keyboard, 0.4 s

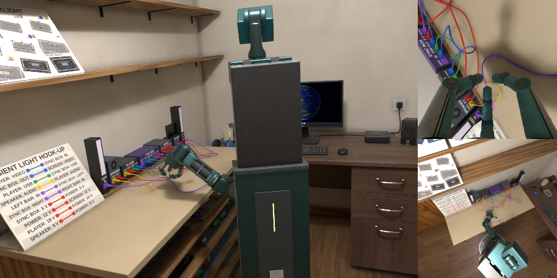R -234 533 1526, -43 74 51, -15 50 -85, 21, tips 0 -18 152, 16 9 152, -16 9 152. Base. Camera 1426, -2 25 97, 100 9 0

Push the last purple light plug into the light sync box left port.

> d115 f15 w2 e21 l19
